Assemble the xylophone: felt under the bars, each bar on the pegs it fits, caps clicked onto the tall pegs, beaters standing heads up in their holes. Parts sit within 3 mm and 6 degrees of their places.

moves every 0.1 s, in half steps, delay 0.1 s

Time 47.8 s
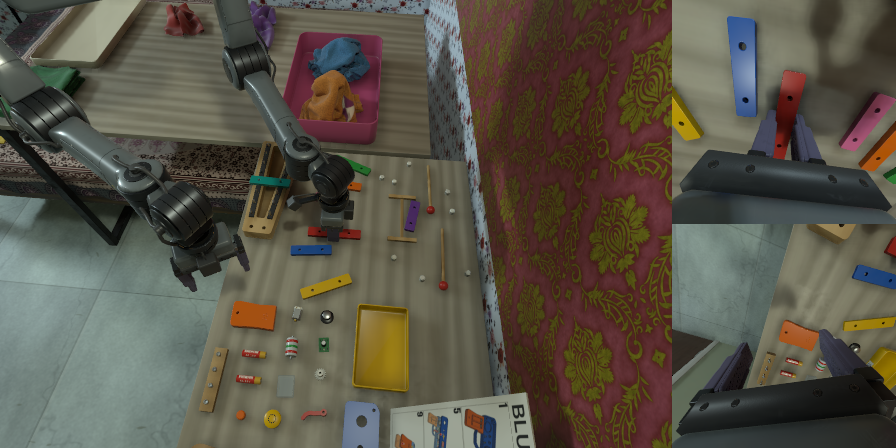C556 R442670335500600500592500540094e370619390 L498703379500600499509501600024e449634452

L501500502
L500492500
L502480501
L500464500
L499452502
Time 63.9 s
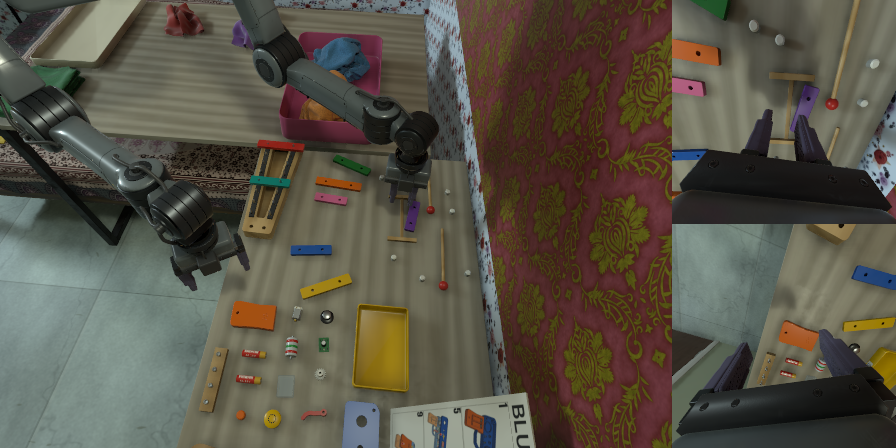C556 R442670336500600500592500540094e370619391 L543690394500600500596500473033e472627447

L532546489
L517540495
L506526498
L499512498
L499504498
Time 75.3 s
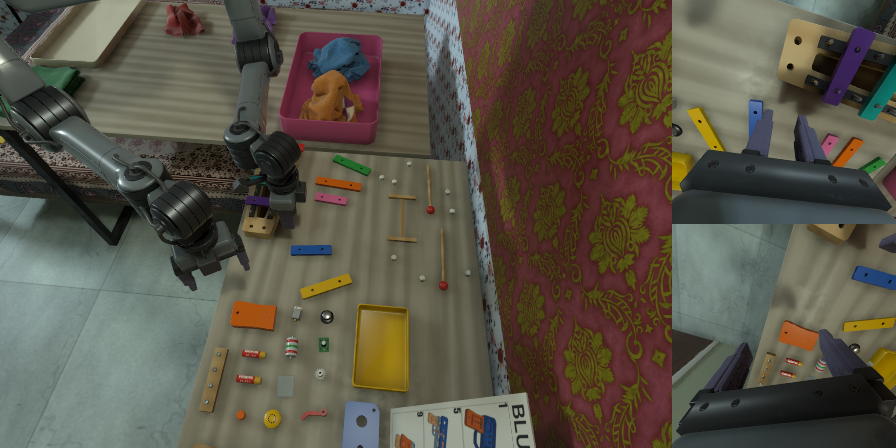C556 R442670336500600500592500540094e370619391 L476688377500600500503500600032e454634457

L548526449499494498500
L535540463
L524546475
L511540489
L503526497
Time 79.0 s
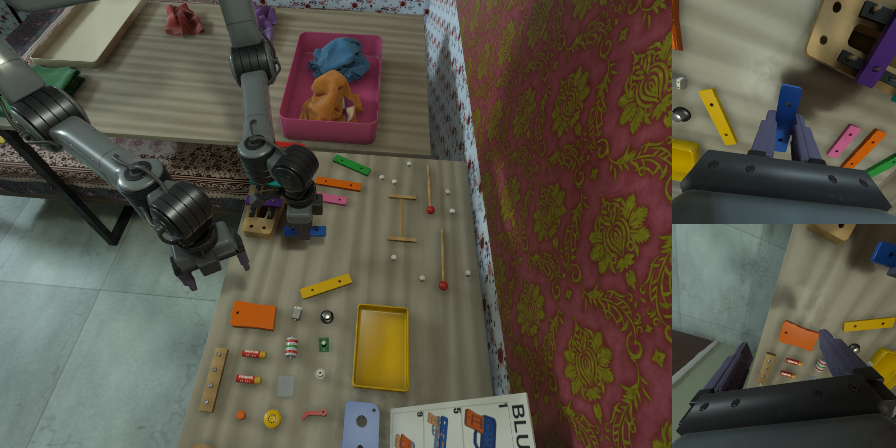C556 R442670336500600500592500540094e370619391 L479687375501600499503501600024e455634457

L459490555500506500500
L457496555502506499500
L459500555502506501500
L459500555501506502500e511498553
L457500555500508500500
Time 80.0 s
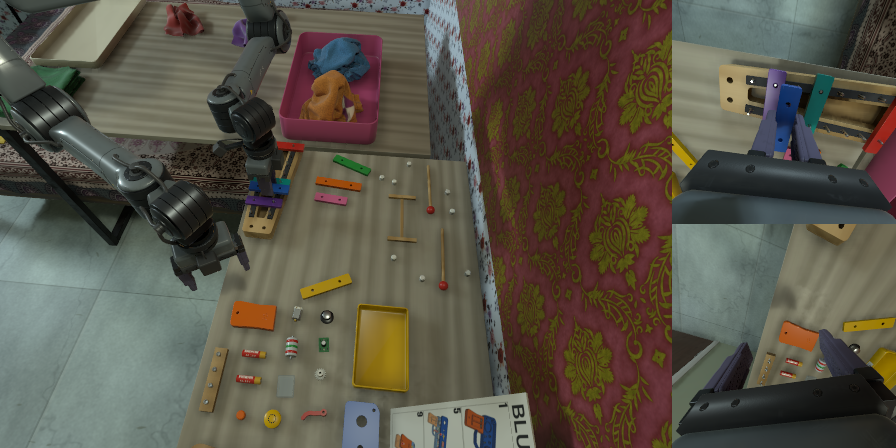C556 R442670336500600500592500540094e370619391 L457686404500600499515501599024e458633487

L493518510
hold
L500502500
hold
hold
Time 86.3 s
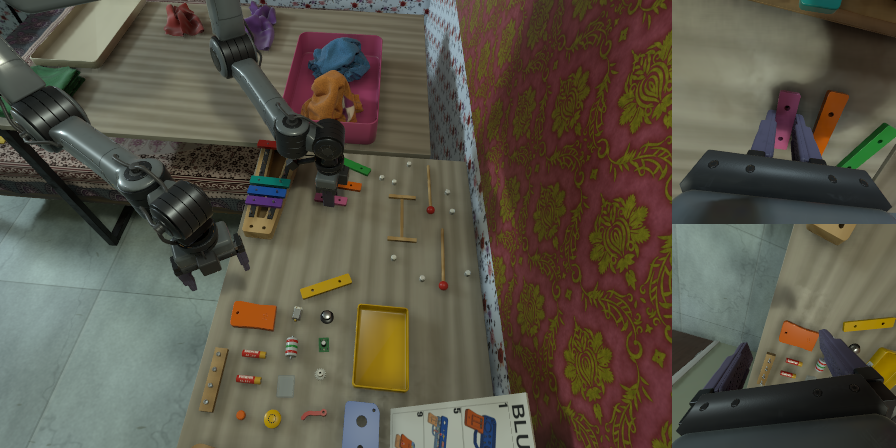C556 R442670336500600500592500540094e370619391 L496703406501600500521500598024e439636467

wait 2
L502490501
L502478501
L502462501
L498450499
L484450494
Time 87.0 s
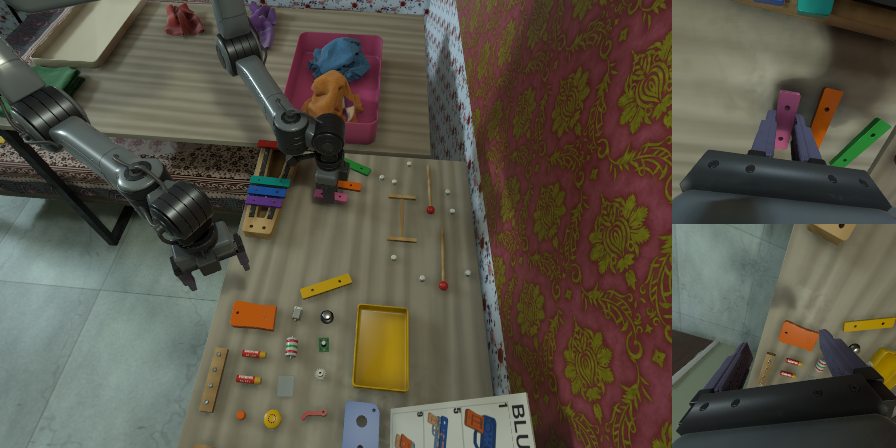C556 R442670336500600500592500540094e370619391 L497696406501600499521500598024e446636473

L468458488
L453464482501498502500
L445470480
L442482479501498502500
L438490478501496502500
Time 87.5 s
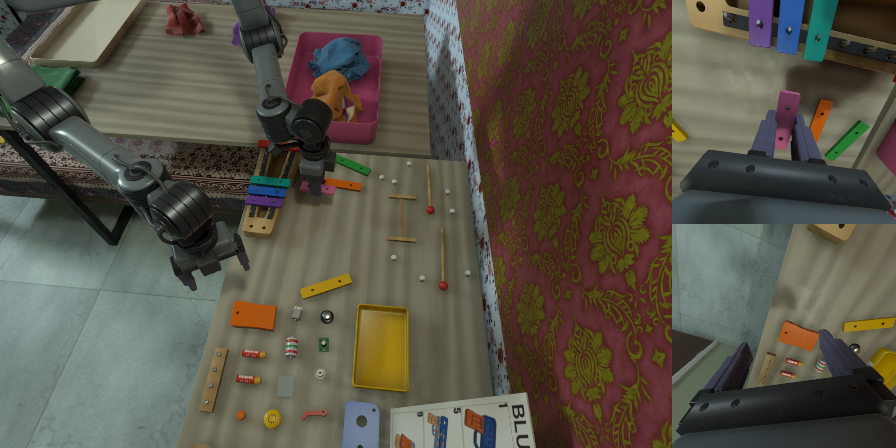C556 R442670336500600500592500540094e370619391 L485686402501600500520500598024e457634479

L435496476
L437498476500498500500
L437500476498498501500e510498485
L437500476498496501500e507498481
L437500476500496500500
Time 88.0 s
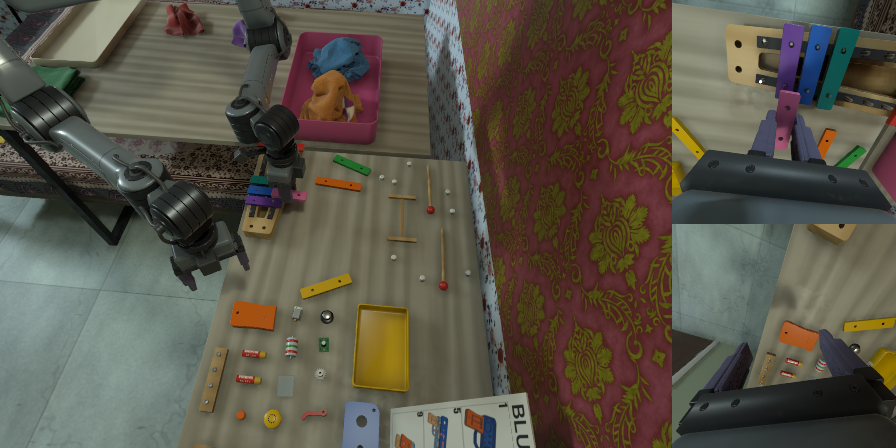C556 R442670336500600500592500540094e370619391 L468685396500600500517500598024e460634476

L438502478
L449508481500498500500
L463514485
L476516490
L486516496
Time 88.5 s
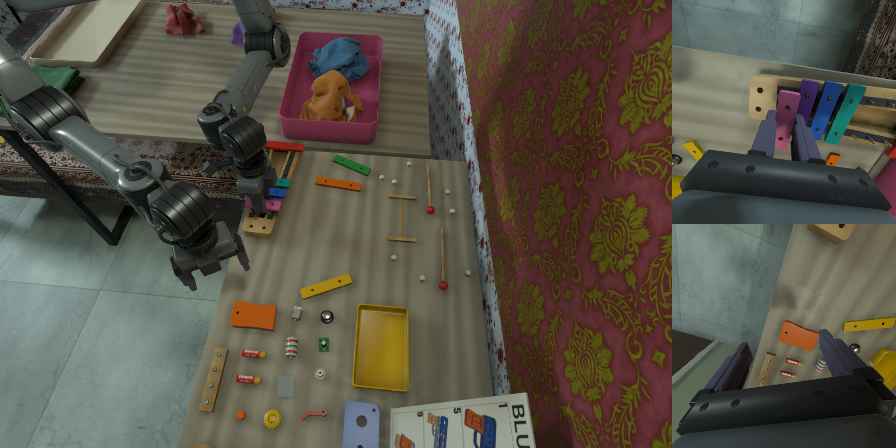C556 R442670336500600500592500540094e370619391 L454688390501600500515500599024e457635471

hold
hold
hold
L500502500
hold
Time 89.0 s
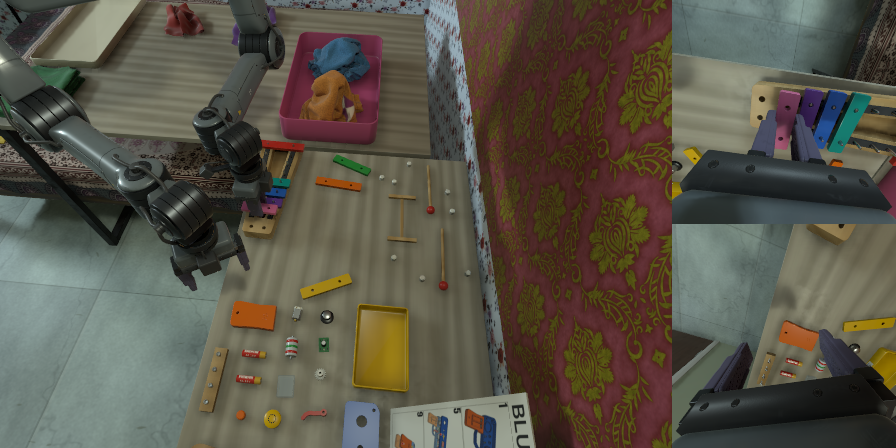C556 R442670336500600500592500540094e370619391 L453689390501600500515500599024e456635471

hold
hold
L501504502
L501508502
L500510500
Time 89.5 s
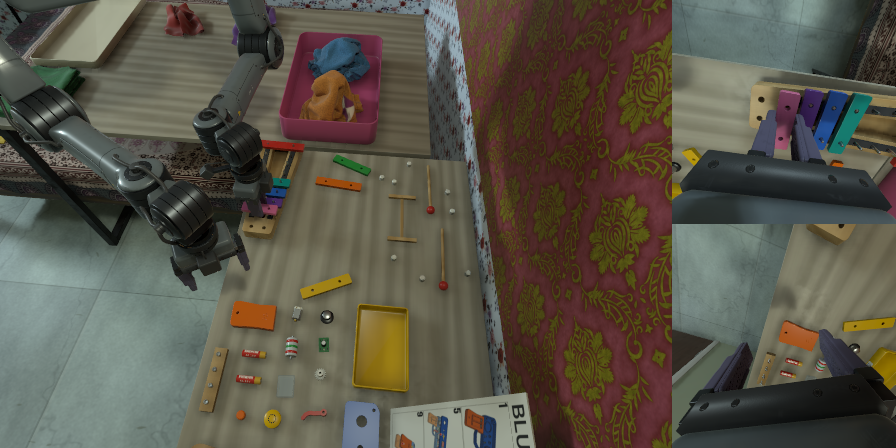C556 R442670336500600500592500540094e370619391 L453690390501600500515500599024e455635471

L500508500
L500508500
L500508500
hold
L500502500
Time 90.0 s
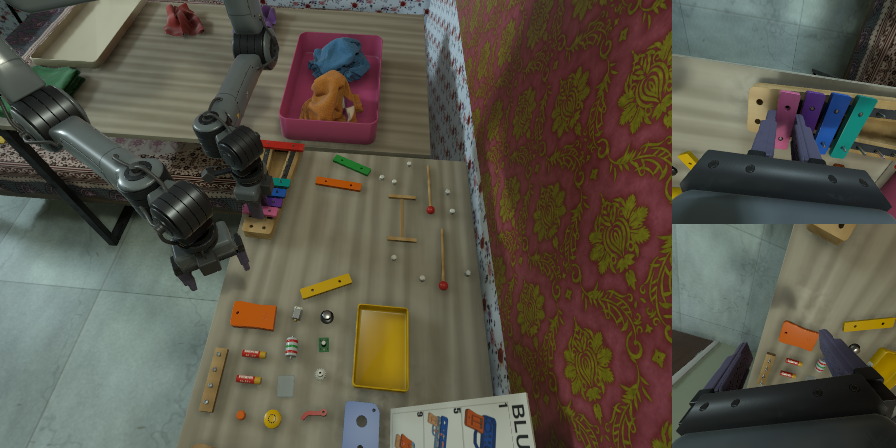C556 R442670336500600500592500540094e370619391 L453692390501600500515500599024e452635471

L500500500
hold
hold
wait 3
L500500500501500502514
L500500500501500502507
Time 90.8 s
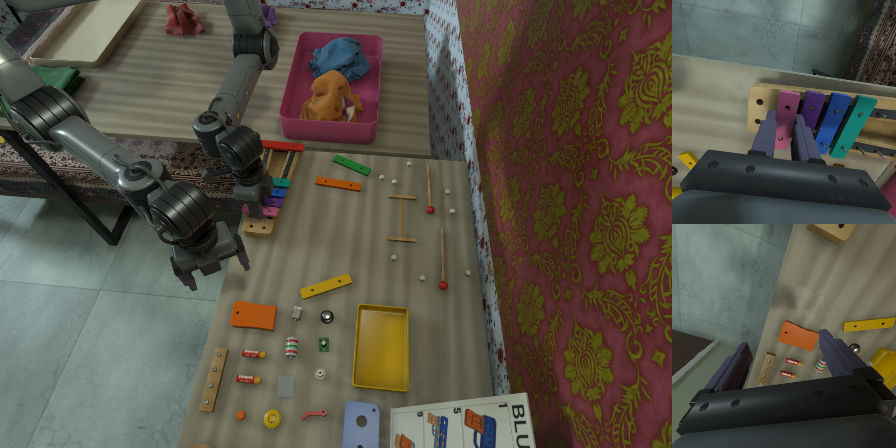C556 R442670336500600500592500540094e370619391 L453692390500600500515500599024e452636471

hold
hold
hold
hold
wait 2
L500488500
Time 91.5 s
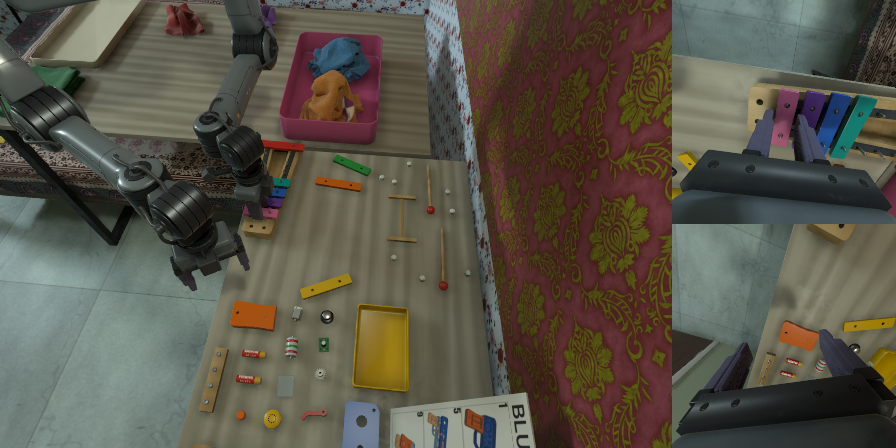C556 R442670336500600500592500540094e370619391 L453692390500600500515500599031e452636471

L502474499
L514466490500496500500
L527468478500494500500
L546482464500494500500
L560494454500492500500
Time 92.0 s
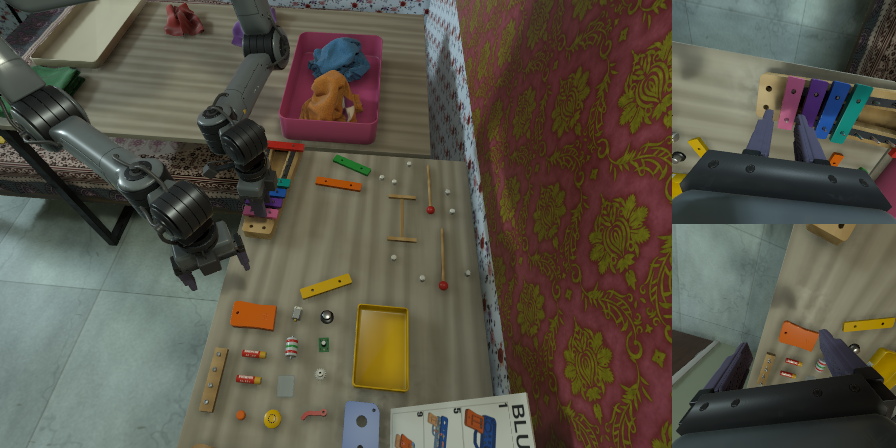C556 R442670336500600500592500540094e370619391 L459685386500600500512500599031e459634467

L565500449500490500500
L569500448500488500500
L568500446500486500500
L563500443499484498500
L557504436499478498500
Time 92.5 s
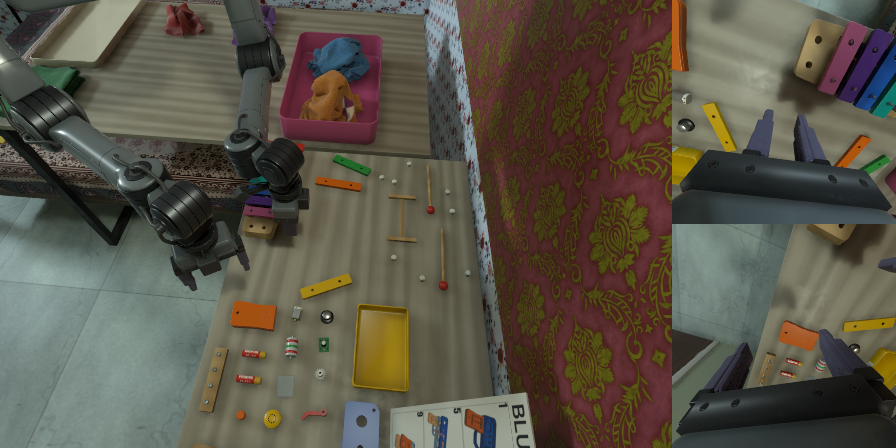C556 R442670336500600500592500540094e370619391 L478685371500600501499499600031e456632450

L552510432499472498500
L547510429498470499500
L545512429498470499500
L541520432499472498500
L535530438499478498500
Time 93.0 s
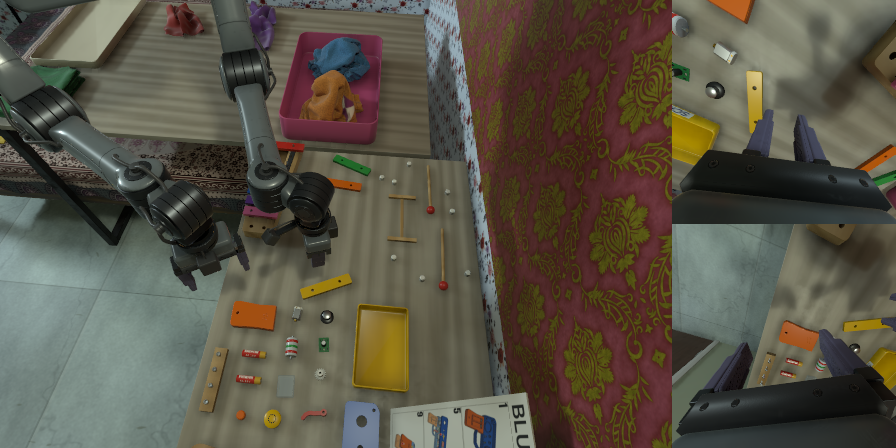C556 R442670336500600500592500540094e370619391 L491689352500600500472500596031e452622425

L520542453
L509548466
L503540482
L502526493
L502514499
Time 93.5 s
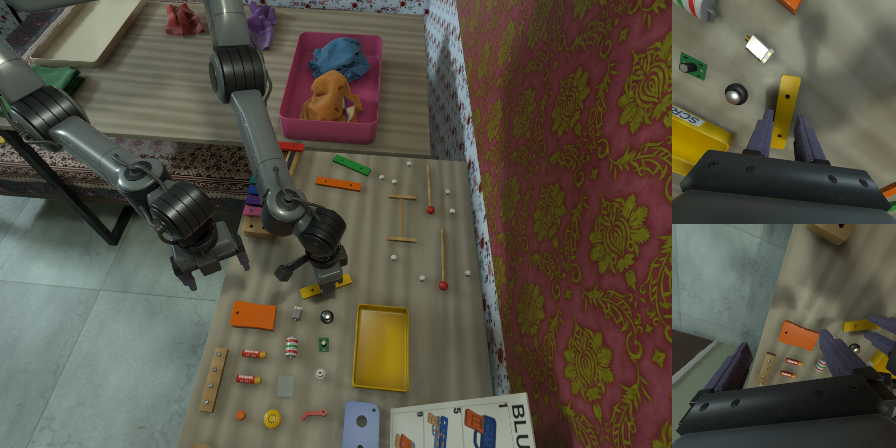C556 R442670336500600500592500540094e370619391 L493700344500600500468500595031e454613414

L502504501500498500500
hold
hold
L500500500
L500502500
L500504500
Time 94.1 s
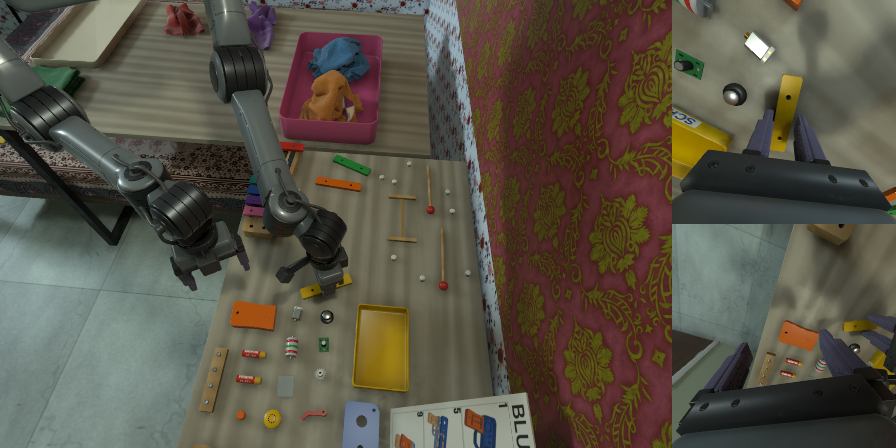C556 R442670336500600500592500540094e370619391 L494700344500600500467500594031e454613413

L502506499
L502510499498502501500
L500510500
L498508501
L499506498
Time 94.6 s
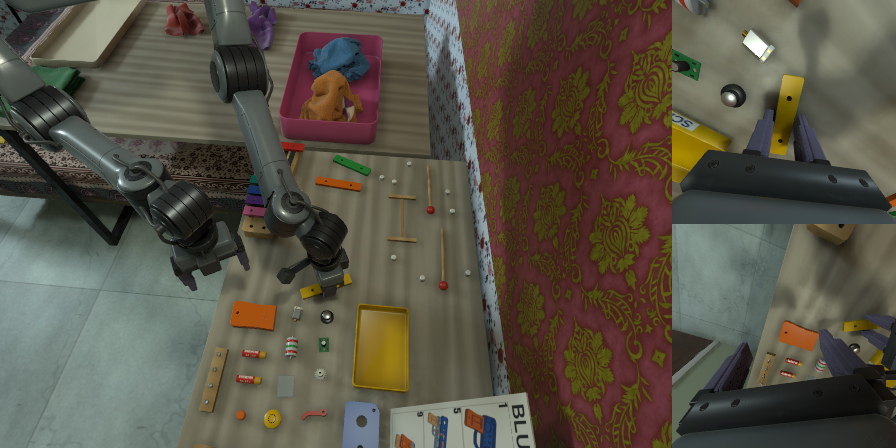C556 R442670336500600500592500540094e370619391 L494702344500600499468500595031e454613413

hold
L501502502
hold
hold
hold
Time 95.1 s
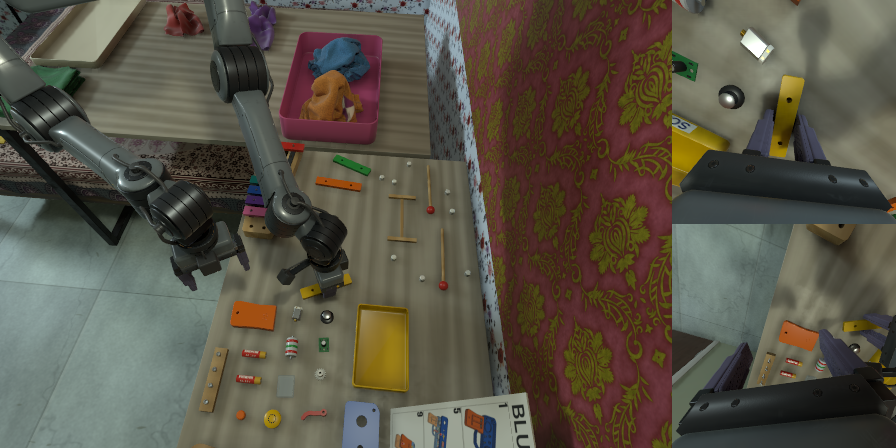C556 R442670336500600500592500540094e370619391 L494703344500600499468501595031e455613413

L499500498500500500469
hold
L500500500
hold
hold
hold
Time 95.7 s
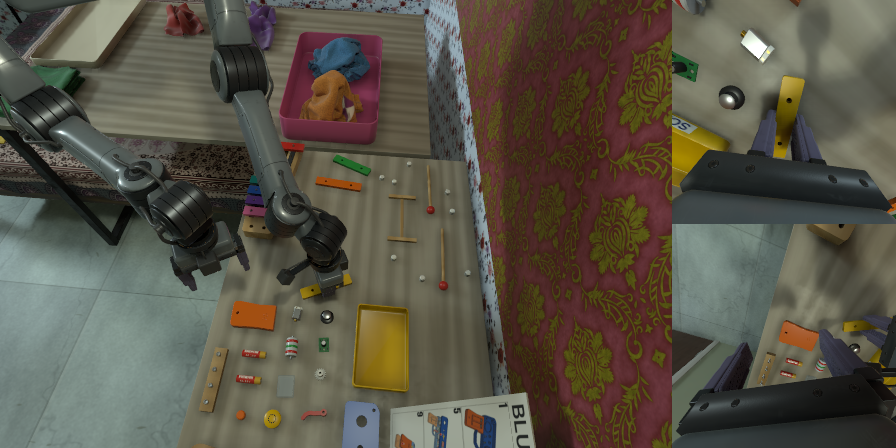C556 R442670336500600500592500540094e370619391 L494703344500600499468501595024e455612413

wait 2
L500488500
L501472502
L498456507501502498500
L494448516502506499500
L490450525500508500500
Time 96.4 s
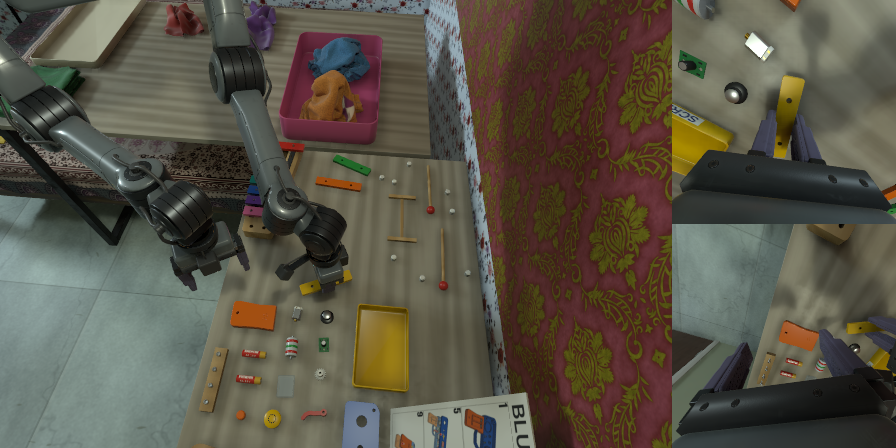C556 R442670336500600500592500540094e370619391 L493696345501600499469501595024e452616417

L491458534500510500500
L490470530502510501500
L495480518502508501500
L498490507
hold
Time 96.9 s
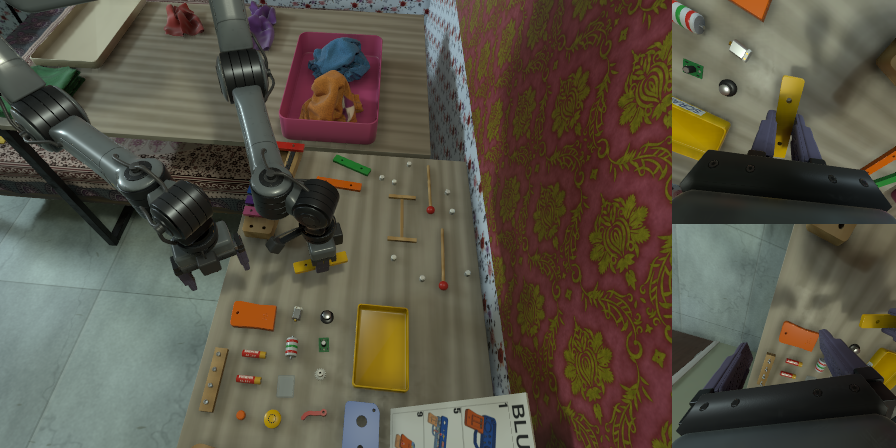C556 R442670336500600500592500540094e370619391 L491687351500600500477501597024e453622425

hold
hold
B499501500
B492505500
B479512500
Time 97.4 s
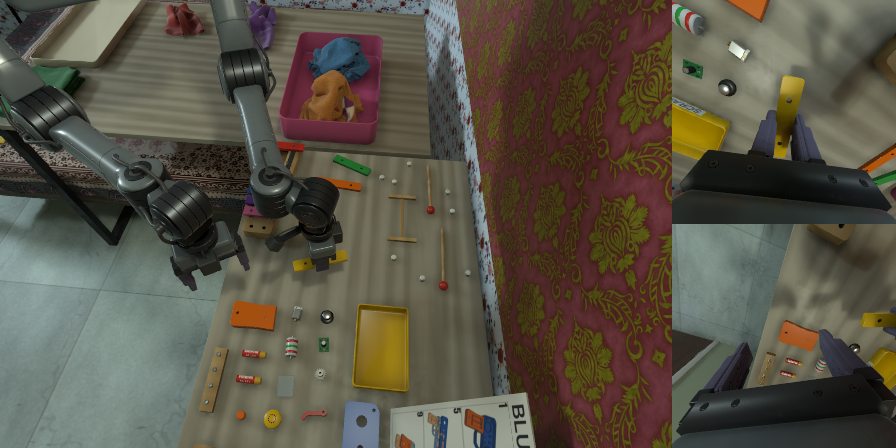C556 R443670336500600500592500540094e370619392 L491687352500600500477500597024e453622426

B467519500
B460522500
B462522500
L499498498 B471517500
B484509500
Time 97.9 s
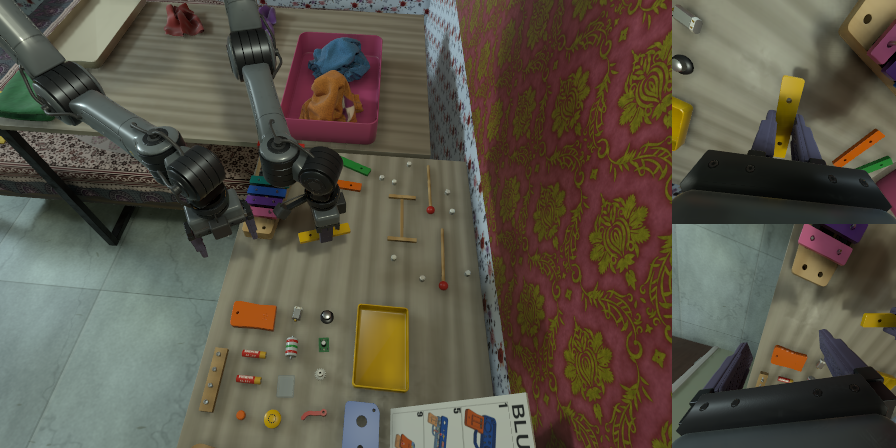C556 R445671359500600501592500540094e373619414 L493687374500600500477500597024e456622448

hold
hold
hold
hold
hold
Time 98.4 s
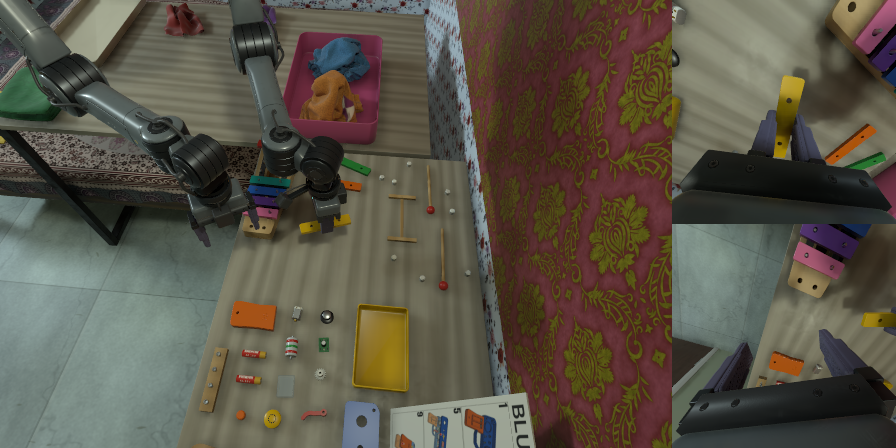C556 R445670360500600500592500540094e373619415 L494686376500600500477500597024e456622449

hold
hold
hold
L499500502
L494500510500502500500
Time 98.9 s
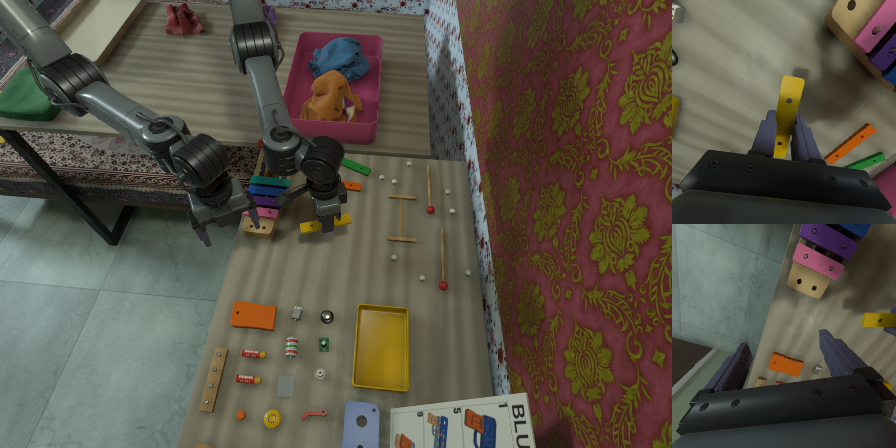C556 R445670360500600500592500540094e373619415 L494687376500600500477500597024e456622450

L489500520500504500500
L479498535500508500500
L472498547500510500500
L466500557500512500500
L463500560501512502500
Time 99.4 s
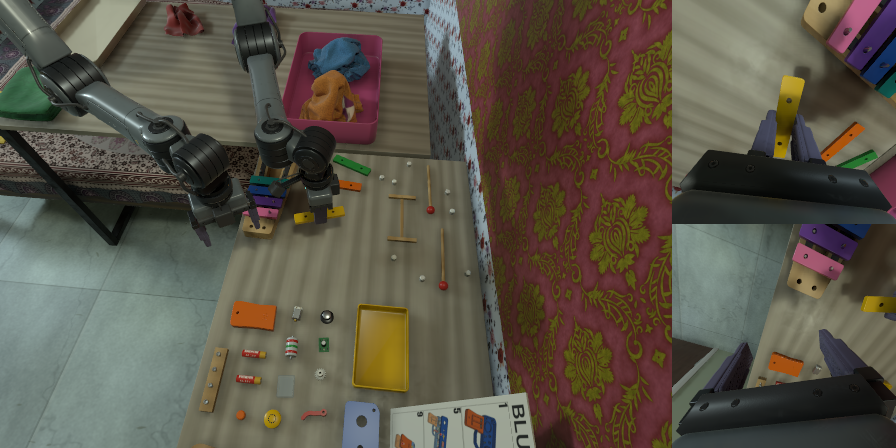C556 R445670360500600500592500540094e373619415 L488686385501600499483501599024e457629463

L459500561501512502500
L459500561502514501500
L459500561502514501500
L461500563500512500500
L461500563500512500500
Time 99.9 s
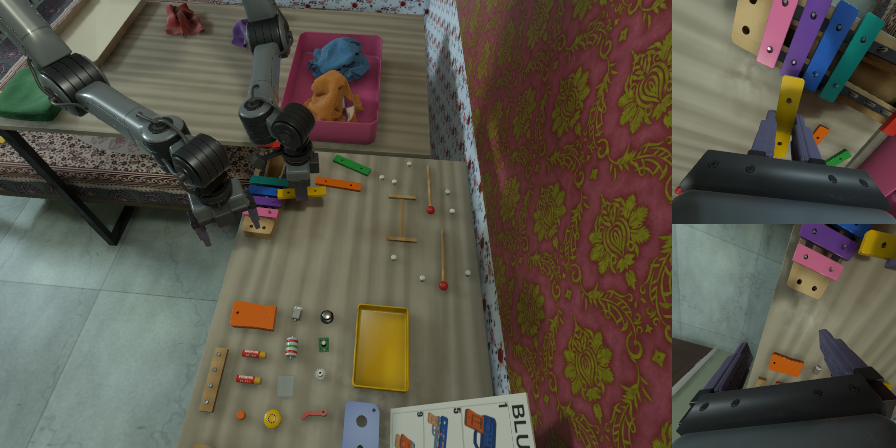C556 R445670360500600500592500540094e373619415 L477686402500600500496500600024e461634483

L461500563501514502500
L463500562501514502500
L463500560500514500500
L463498560500512500500
L464500558500512500500e517492553
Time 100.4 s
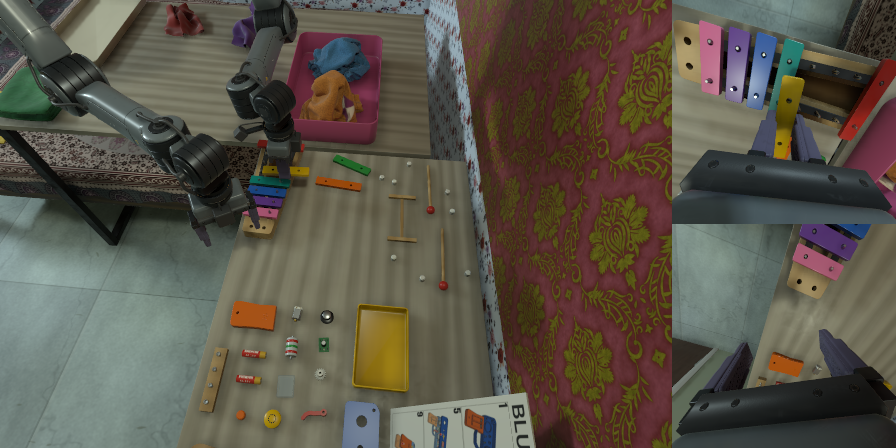C556 R445670360500600500592500540094e373619415 L466686419500600499509501600024e463634502

L470508550502510499500e504494545
L477516537502506499500e480498539
L484518523
L491516513
L497510505
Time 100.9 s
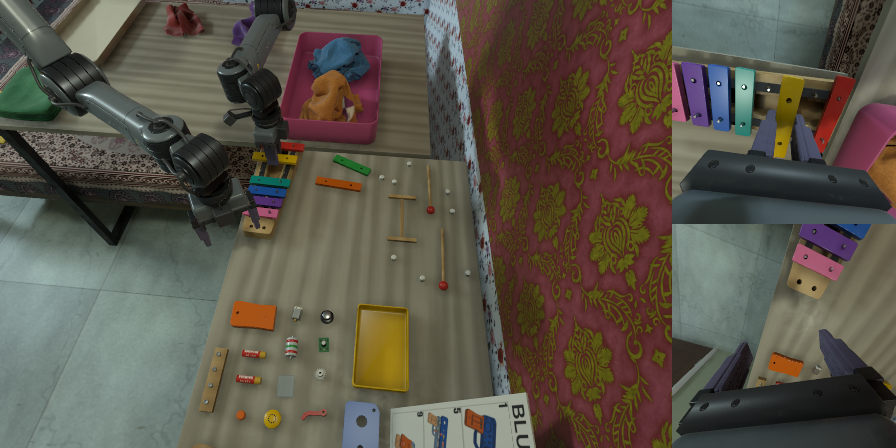C556 R445670360500600500592500540094e373619415 L459689430500600500515500599024e460633511

hold
hold
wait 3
L502500501
hold
L501504502
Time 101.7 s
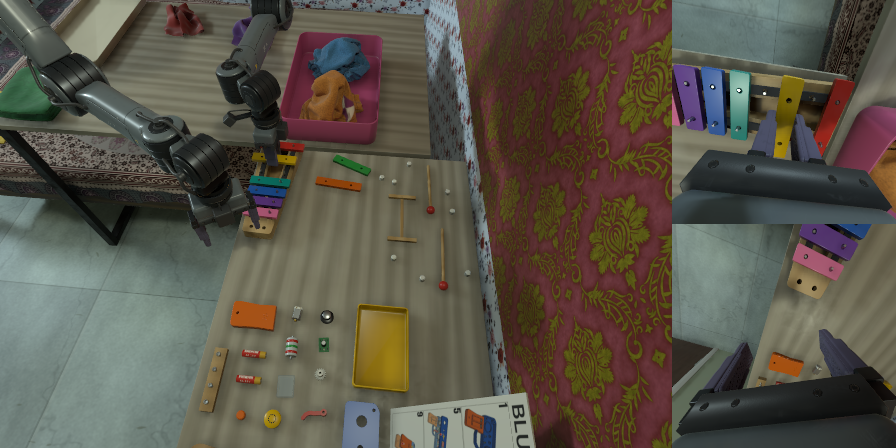C556 R445670360500600500592500540094e373619415 L459690431500600500515500599024e459633511

L501508502
L500510500
L500510500
L500510500
L500510500
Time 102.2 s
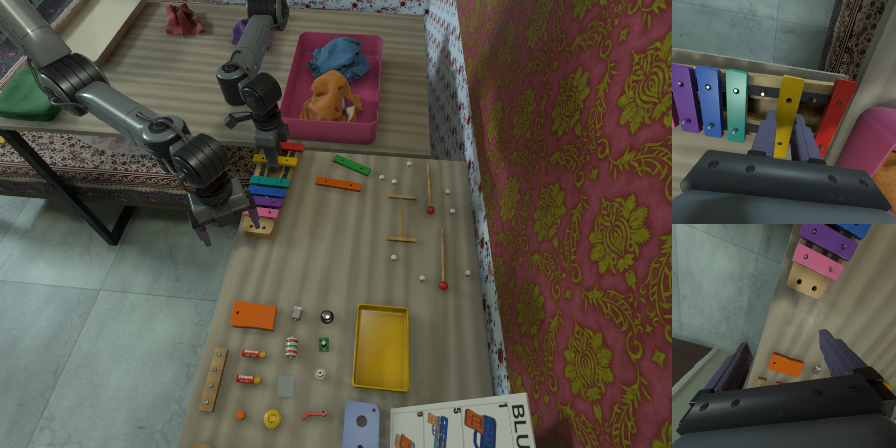C556 R445670360500600500592500540094e373619415 L459692431500600500515500599024e455634511

L500508500
L500508500
L500506500
L500504500
hold
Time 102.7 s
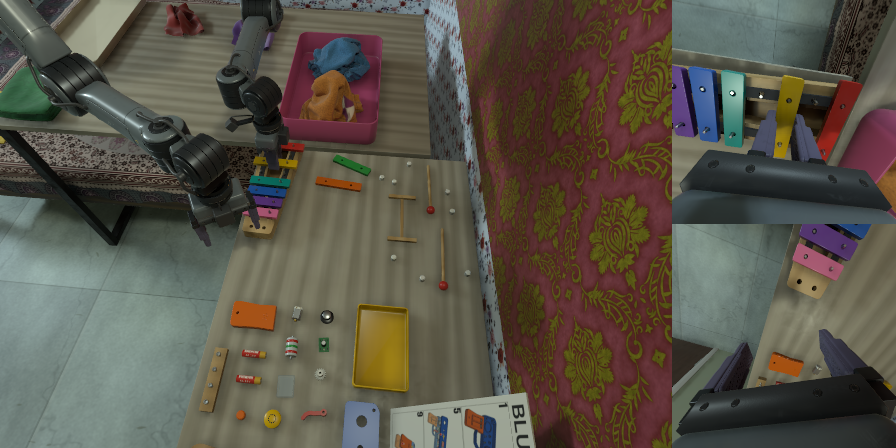C556 R445670360500600500592500540094e373619415 L459694431500600500515500599024e451634511

hold
hold
L500500500500500500515
L500500500500500500508
hold
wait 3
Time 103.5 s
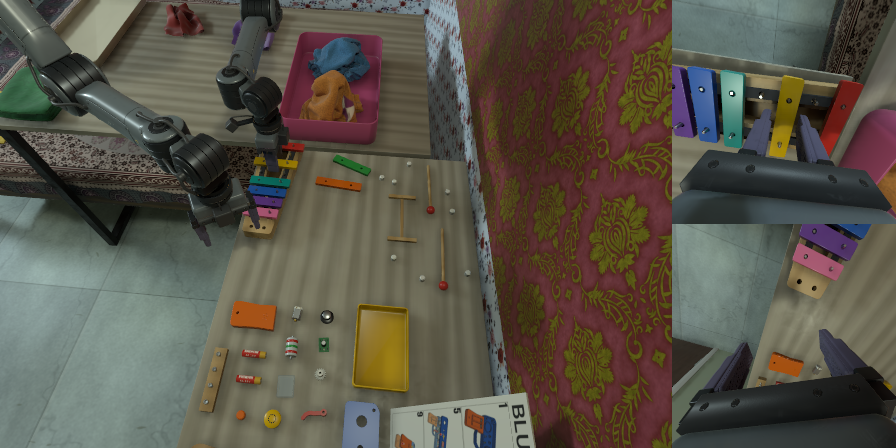C556 R445670360500600500592500540094e373619415 L460694431500600500515500599032e451634511

hold
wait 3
L499486498
L502472499
L513462503500504500500
L524462504501506502500
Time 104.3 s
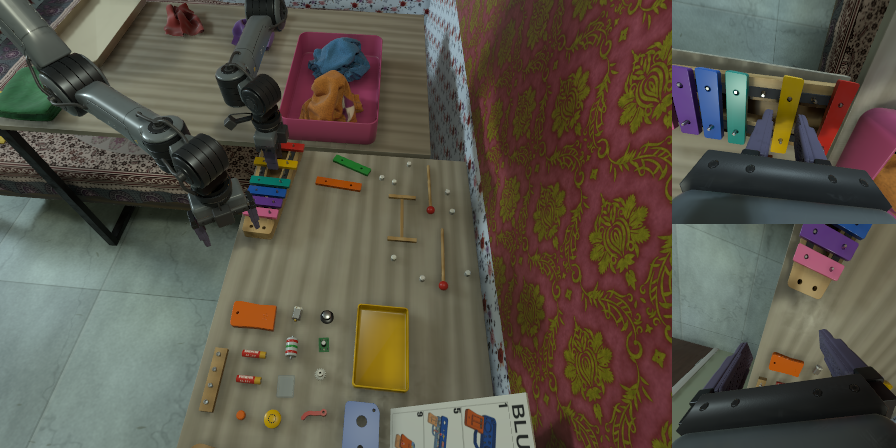C556 R445670360500600500592500540094e373619415 L460690431501600500515500599032e460633512

L549476505501512502500
L572494507500518500500
L581504509500520500500
L584506510500520500500
L586506509500520500500
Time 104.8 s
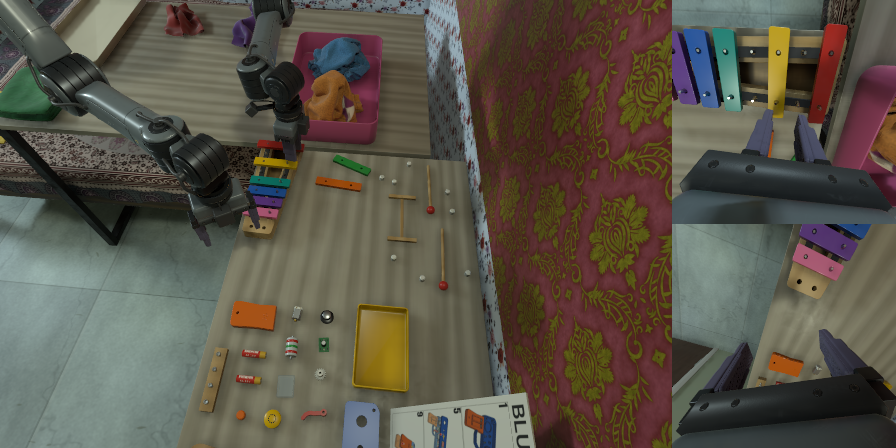C556 R445670360500600500592500540094e373619415 L477686433500600500530500596032e457634512

L587506507499520498500
L587506505499520498500
L585506506501520498500
L580516505501518498500
L572528505500514500500
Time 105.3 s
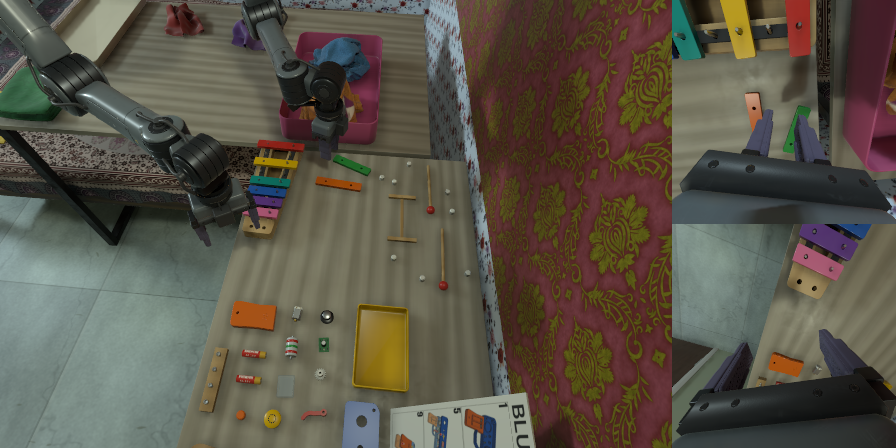C556 R445670360500600500592500540094e373619415 L501688435500600500547500588032e453635502

L551540505
L534546501499502498500
L519540501
L506526500
L502512501
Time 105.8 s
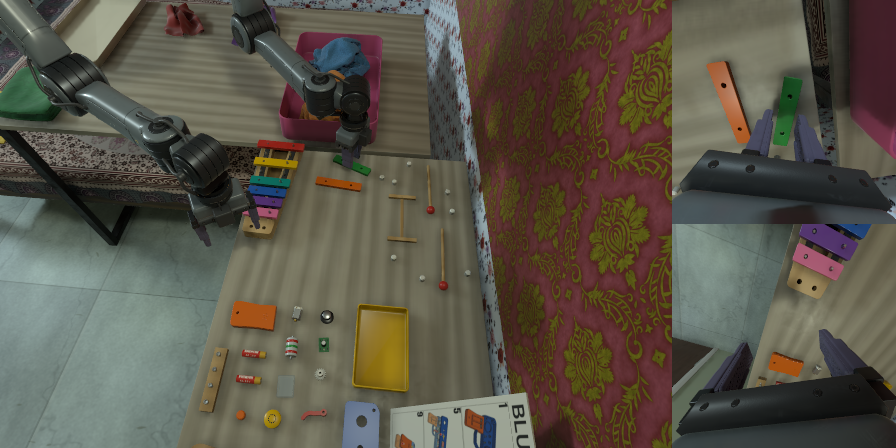C556 R445670360500600500592500540094e373619415 L511699436499600500552501585032e447636491

L500504500
hold
hold
hold
L501502502
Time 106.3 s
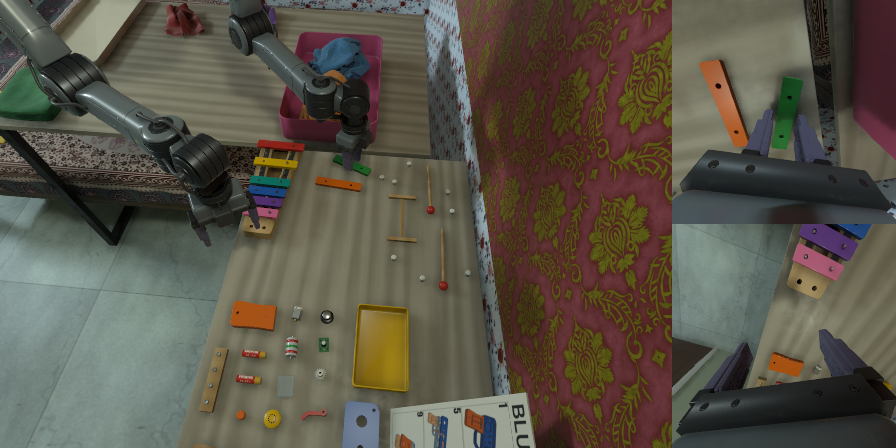C556 R445670360500600500592500540094e373619415 L512700436500600500552500586032e447636491

L499504502
L499506502500498500500
L499508502
L500508500
L500508500
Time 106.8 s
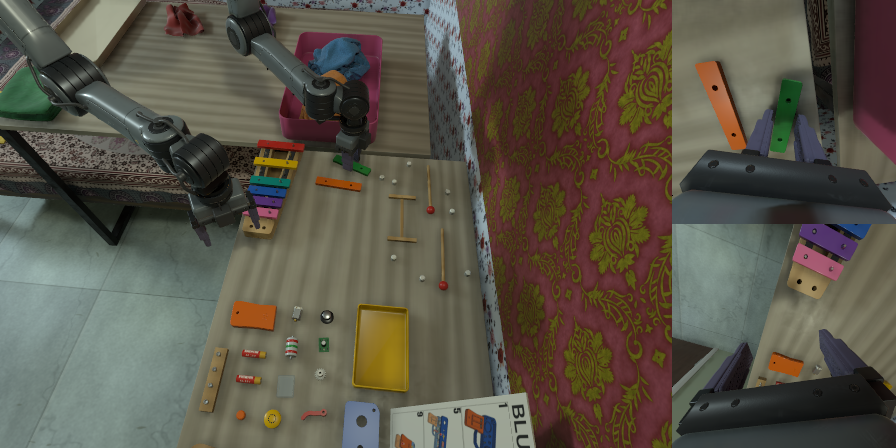C556 R445670360500600500592500540094e373619415 L511702436500600500551500586032e446636490

L500506500
hold
L500502500
hold
hold
hold
L500500500500500500468
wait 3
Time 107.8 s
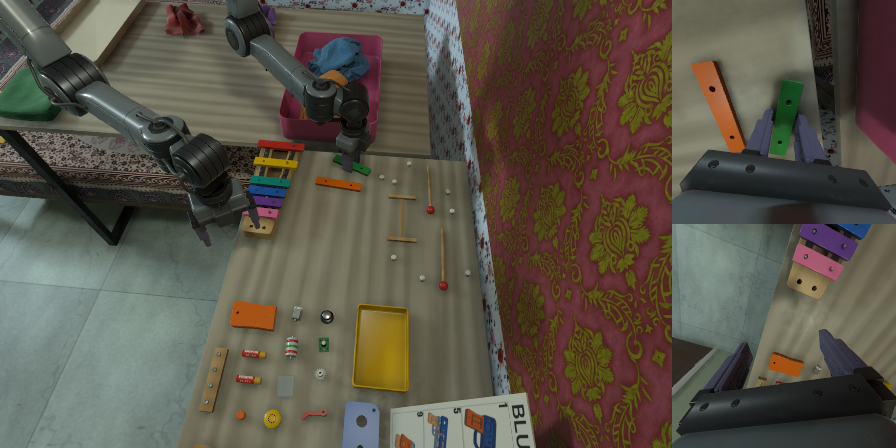C556 R445670360500600500592500540094e373619415 L511703436500600500551500586032e445636489

hold
hold
hold
hold
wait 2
L500488500
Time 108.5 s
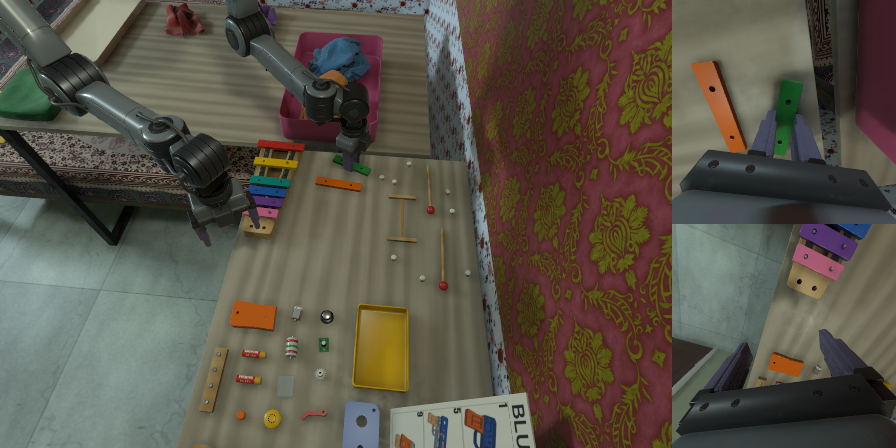C556 R445670360500600500592500540094e373619415 L511703436500600500551500586024e445636489

L500476500
L501462502
L496452501
L482454495500496500500
L464462489500492500500
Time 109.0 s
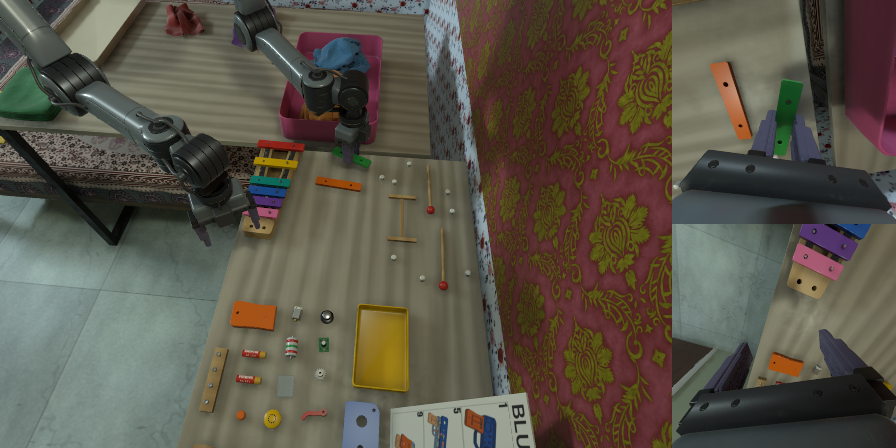C556 R445670360500600500592500540094e373619415 L510692436501600500550500587024e451636497

L446472486501490502500
L438478486501488502500e527496530
L437482484501486502500
L437482484500486500500
L437488484500486500500
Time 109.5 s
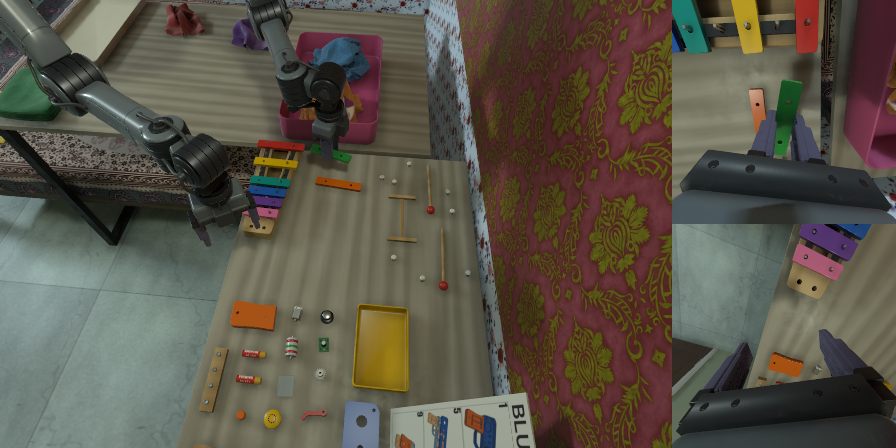C556 R445670360500600500592500540094e373619415 L493686432501600500539500592024e458634506

L436494485501486502500
L435498483499486502500
L435500483498486501500
L433500483500486500500
L433500483500486500500
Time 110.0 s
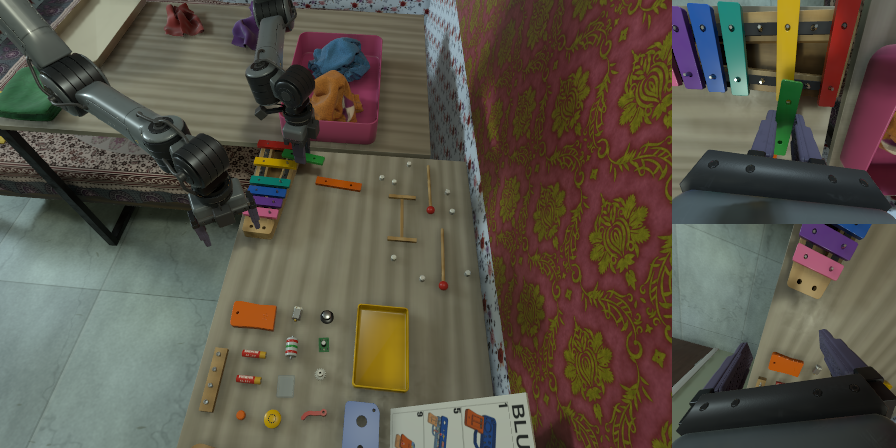C556 R445670360500600500592500540094e373619415 L475685427501600500526500597024e462633507

L435500483501486502500
L435502483501486502500
L447508488500490500500
L460516490498494501500
L476518494
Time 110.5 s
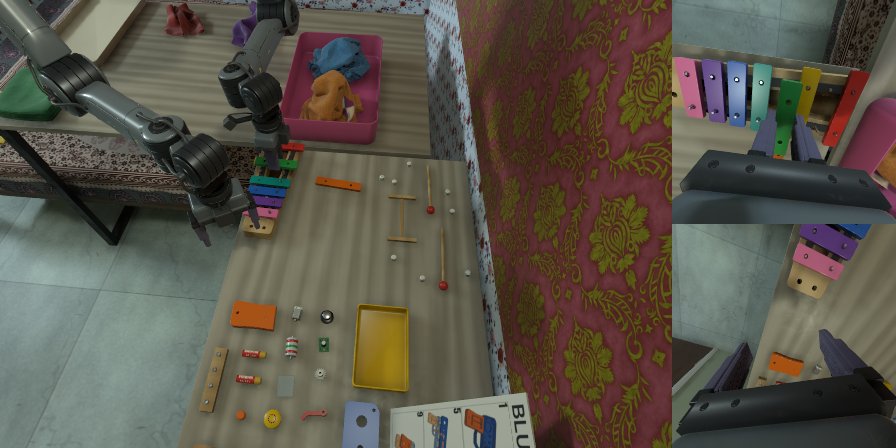C556 R445670360500600500592500540094e373619415 L460687423500600500516500599024e462634504

L487514497
L496508499500500500500
hold
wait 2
L502500499
L504502499
